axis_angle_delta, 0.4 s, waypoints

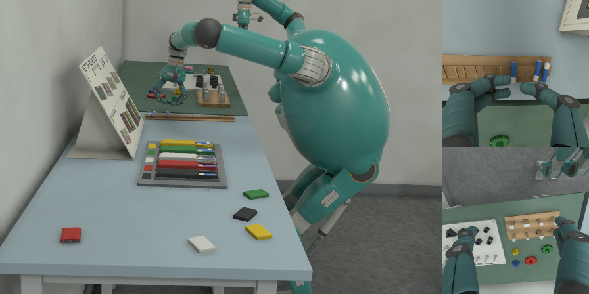R 283 -421 229, 0 0 -100, 0 100 0, 126, tips 0 -75 146, 12 74 147, -12 74 147. L 547 -5 50, 13 3 -99, 98 12 14, 12, tips 0 15 130, 12 -14 131, -12 -14 131. Base. Camera 347 2093 537, 0 -96 -29, -100 -2 6

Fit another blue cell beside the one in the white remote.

right position: 0.0 0.0 0.0
left position: -0.1 0.2 -3.5; rotation: -0.62 -0.31 0.72 1.0; gripper: 1.2; thumb: 0.0 0.0 0.0; index: 0.0 0.0 0.0; middle: 0.0 0.0 0.0
base: 0.0 0.0 0.0
